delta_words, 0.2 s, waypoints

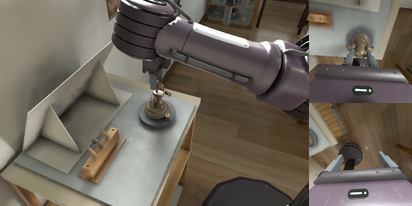R 305 444 934, 0 100 0, 67 0 75, 110. L 1 557 672, 0 100 0, 40 0 92, 38. Base. Camera 731, -1 70 72, 100 1 0

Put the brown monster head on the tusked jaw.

R left 1 away 1 tipaway 0 L right 1 down 3 tipaway 0 close 9 B500500500
